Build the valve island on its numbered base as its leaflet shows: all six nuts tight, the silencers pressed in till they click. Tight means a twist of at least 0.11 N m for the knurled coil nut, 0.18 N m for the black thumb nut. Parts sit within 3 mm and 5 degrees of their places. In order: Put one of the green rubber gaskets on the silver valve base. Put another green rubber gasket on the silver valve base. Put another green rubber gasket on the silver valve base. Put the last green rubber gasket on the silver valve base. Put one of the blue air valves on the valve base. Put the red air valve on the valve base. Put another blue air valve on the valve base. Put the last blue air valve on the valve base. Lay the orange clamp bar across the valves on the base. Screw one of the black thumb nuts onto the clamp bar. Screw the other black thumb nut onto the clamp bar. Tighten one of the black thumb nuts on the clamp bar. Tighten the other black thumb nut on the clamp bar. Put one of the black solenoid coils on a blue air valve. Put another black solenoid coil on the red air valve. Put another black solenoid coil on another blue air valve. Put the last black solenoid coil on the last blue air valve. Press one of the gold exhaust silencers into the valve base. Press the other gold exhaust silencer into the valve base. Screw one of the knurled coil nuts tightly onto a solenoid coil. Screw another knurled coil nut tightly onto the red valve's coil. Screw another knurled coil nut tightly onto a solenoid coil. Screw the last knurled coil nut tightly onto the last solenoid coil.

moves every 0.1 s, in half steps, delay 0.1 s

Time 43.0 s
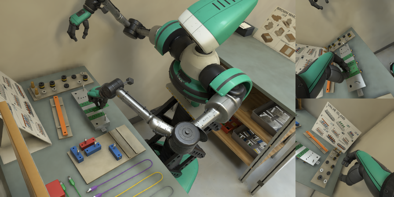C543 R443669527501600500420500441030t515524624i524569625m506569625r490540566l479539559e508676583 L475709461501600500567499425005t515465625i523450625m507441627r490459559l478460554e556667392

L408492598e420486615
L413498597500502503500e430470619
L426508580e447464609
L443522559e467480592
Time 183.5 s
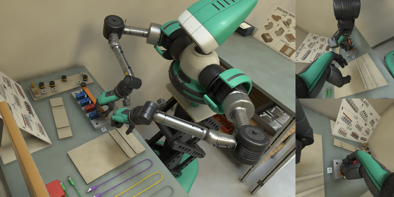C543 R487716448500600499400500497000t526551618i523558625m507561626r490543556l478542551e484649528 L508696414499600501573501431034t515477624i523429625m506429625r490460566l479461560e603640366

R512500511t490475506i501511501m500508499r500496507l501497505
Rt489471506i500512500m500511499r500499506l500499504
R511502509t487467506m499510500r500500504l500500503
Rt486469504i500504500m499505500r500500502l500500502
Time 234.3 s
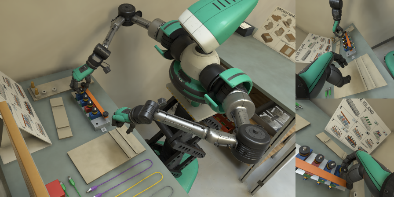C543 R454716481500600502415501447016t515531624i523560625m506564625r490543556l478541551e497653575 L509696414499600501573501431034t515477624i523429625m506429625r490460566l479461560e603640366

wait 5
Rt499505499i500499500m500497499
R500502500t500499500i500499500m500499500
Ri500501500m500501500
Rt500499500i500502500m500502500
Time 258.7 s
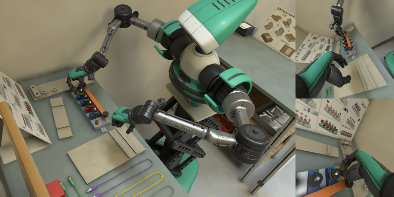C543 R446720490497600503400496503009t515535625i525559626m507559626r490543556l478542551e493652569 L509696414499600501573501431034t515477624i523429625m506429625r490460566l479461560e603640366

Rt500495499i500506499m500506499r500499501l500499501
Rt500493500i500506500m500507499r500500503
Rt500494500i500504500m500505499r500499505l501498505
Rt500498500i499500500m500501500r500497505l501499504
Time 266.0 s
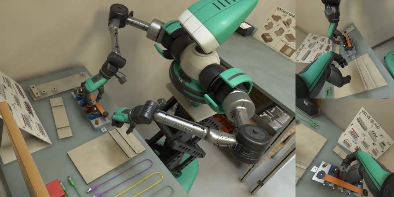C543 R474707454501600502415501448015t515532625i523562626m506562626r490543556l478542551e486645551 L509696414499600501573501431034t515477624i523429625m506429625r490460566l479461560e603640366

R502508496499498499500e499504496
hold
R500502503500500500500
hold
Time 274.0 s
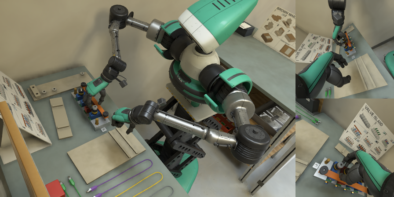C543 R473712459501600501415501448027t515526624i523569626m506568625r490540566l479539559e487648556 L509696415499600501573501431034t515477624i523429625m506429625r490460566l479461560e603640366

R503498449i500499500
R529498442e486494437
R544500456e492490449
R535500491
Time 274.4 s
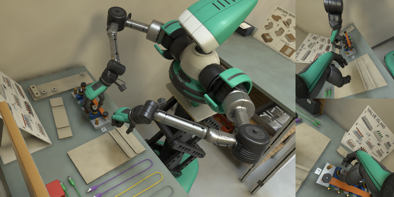C543 R476712449501600502415502448028t514525624i523568626m506568625r490540566l479539559e485647546 L509696414499600501573501431034t515477624i523429625m506429625r490460566l479461560e603640366

R516498526
R490500552
R474500555
R465502542
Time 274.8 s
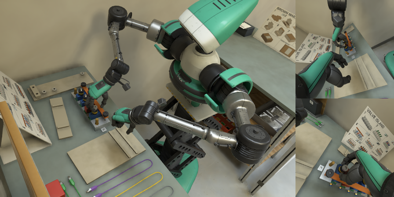C543 R475712457501600501415501447030t515526624i524573627m506569626r490540566l479539559e486647553 L509696414499600501573501431034t515477624i523429625m506429625r490460566l479461560e603640366

R466502519i499495499
R481500482i499495499
R501498450i500499499
R529498442e486492440
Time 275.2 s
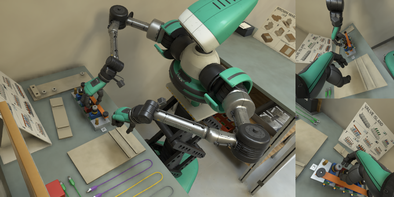C543 R472712455501600501415502448027t515525624i523567625m506568625r490540566l479539559e486648551 L509696415499600501573501431034t515477624i523429625m506429625r490460566l479461560e603640366

R544500456e490490453
R537500491t503504500
R516498526t501501500
R490496549
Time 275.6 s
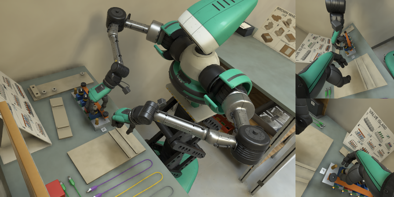C543 R478712452501600501415501447028t515526624i524567625m507571626r490540566l479539559e485647547 L509696414499600501573501431034t515477624i523429625m506429625r490460566l479461560e603640366

R473500557
R466502543
R466502525i499496500
R477500507i499495500
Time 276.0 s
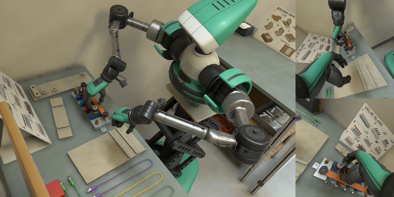C543 R472712459501600501415501448027t515526624i524568625m506568625r490540566l479539559e487648556 L509696415499600501573501431034t515477624i523429625m506429625r490460566l479461560e603640366

Ri500499500
hold
hold
R506500473e493490471
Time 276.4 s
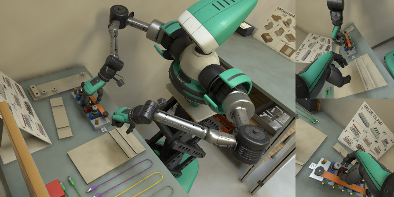C543 R471712459501600501415502448026t515526624i524567625m506568625r490540566l479539559e487648557 L509696414499600501573501431034t515477624i523429625m506429625r490460566l479461560e603640366

R513500448
R530498441
R543502458
R535498491
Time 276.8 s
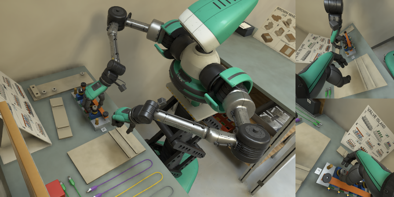C543 R477712449501600501415502448028t515525624i524567625m506568625r490540566l479539559e485647546 L509696414499600501573501431034t515477624i523429625m506429625r490460566l479461560e603640366

R514500525
R490498549
R476500557
R466502543
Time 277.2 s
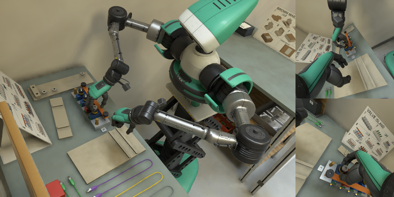C543 R475712457501600501415501447030t515525624i525573626m506569626r490540566l479539559e486648553 L509696414499600501573501431034t515477624i523429625m506429625r490460566l479461560e603640366

R465502521e506494522
R481500482i499495499
R501498450i500499500
R529500442
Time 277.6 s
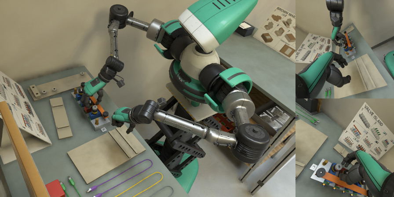C543 R472712455501600501415502447027t515525624i524567625m506568625r490540566l479539559e486647551 L509696415499600501573501431034t515477624i523429625m506429625r490460566l479461560e603640366

R544500456
R536498489
R517500525
R492500551
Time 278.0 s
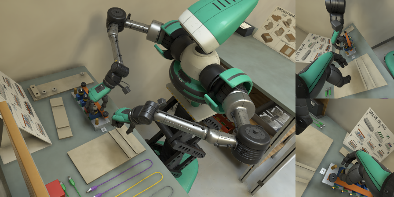C543 R479712452501600501415501447029t515525624i524567625m507571626r490540566l479539559e485647547 L509696414499600501573501431034t515477624i523429625m506429625r490460566l479461560e603640366

R474500555e514496560
R468500539e510496542
R471500515500498500500m500496499
R486500494500478500500i498495499m500499500
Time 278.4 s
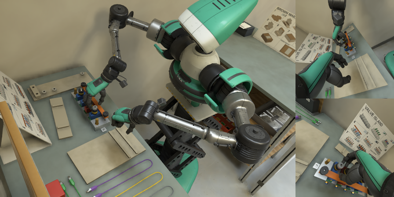C543 R473712458501600501415501447027t515526624i524569626m506568625r490540566l479539559e487647555 L509696415499600501573501431034t515477624i523429625m506429625r490460566l479461560e603640366

R502498482500456500500
R514500480501442501500i499500500m500501500
R514500482501444501500i500501500
R508498488500464500500i501500500
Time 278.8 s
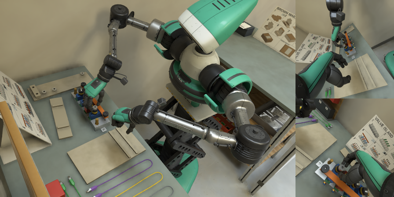C543 R475712454500600502438502421027t515526624i523568625m506568625r490540566l479539559e488648558 L509696414499600501573501431034t515477624i523429625m506429625r490460566l479461560e603640366

hold
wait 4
R501500501
hold
R500502503
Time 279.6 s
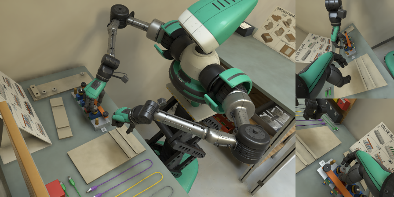C543 R475712454500600501443501418027t515526624i524568625m506568625r490540566l479539559e488648558 L509696414499600501573501431034t515477624i523429625m506429625r490460566l479461560e603640366

hold
hold
hold
R501498499499504499500t500505500i500495500m500495500
R503498497499510499500e499494496
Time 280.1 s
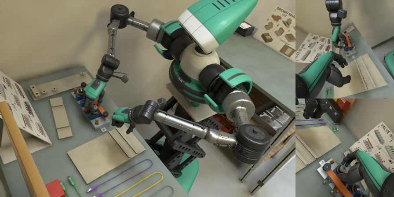C543 R475712454501600501442501418025t515527624i524567625m506567625r490540566l479539559e488648558 L509696414499600501573501431034t515477624i523429625m506429625r490460566l479461560e603640366

R501500499499518499500t500505500i500495500m500495500
R501500499500526500500t500504500i500495500m500495500
R501500499500544500500t500501500i499500500m500499500
R501500499500560500500t501512496i499495498m499494497r500500499l500500499
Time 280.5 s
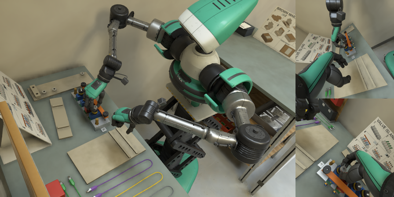C543 R475712454501600500424501435018t515530625i524562626m507564626r490540566l479539559e487648555 L509696414499600501573501431034t515477624i523429625m506429625r490460566l479461560e603640366

R500500500500572500500t503523491i498490496m499488494r500500497l501500497e487494444
R500500500500576500500t504529487i498486494m499484492
R500498500500578500500t504527488i498487495r500500497
R499498499500580500500t503527489i497486495m500484493r500500497l501500498e493496423
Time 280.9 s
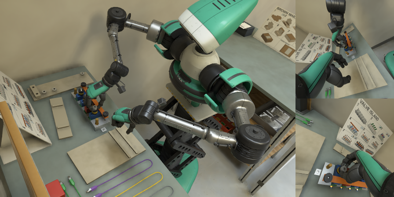C543 R475713453501600500402501483013t515533623i524560624m506563625r490540562l479539556e484647543 L509696414499600501573501431034t515477624i523429625m506429625r490460566l479461560e603640366

R499498499500580500500l500500498
R500498500500578500500i497487496r500500497l500500498
R500500500500576500500t506528488r500500497l500500498
R501500501501570499500t508525490i498490496m498484493l500501498e505500439
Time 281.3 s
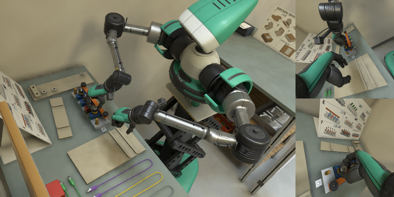C543 R475712453501600499407501536013t510533623i524559625m508564626r490540559l479539554e484649529 L509696414499600501573501431034t515477624i523429625m506429625r490460566l479461560e603640366

R501500501501554499500t509526489i498489495m498483492r500501497l500501498e507482451
R503500500500536500500t511527489m498482492l500501498e508476464
R504498502500518500500
Rt513528488i497490496m498482491r499501499l500501499
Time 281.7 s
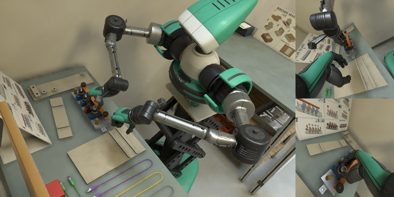C543 R475712453500600499417500556013t510533623i524559624m508564626r491541557l479541552e485645521 L509696414499600501573501431034t515477624i523429625m506429625r490460566l479461560e603640366

hold
R501500501
Rt510521492i498491497m498486494r500501500
R501498501t504507498i500497499m499495498e501490499
R501496501t500499500i500501500m500501500r500499500e501486501
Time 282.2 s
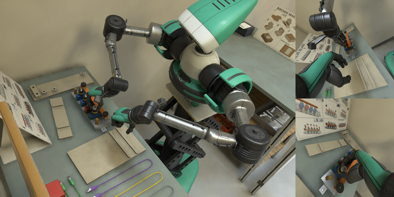C543 R475712453500600500417500556014t510533623i524559624m507564626r490542556l478541551e485645521 L509696414499600501573501431034t515477624i523429625m506429625r490460566l479461560e603640366

Rt500499500r500499500e501490499
Rt500498500i500502500m500501500
Rt501498500i500502500m500502500
R501498501500496500500t501495500i500505500m500504500r500500501l500499501
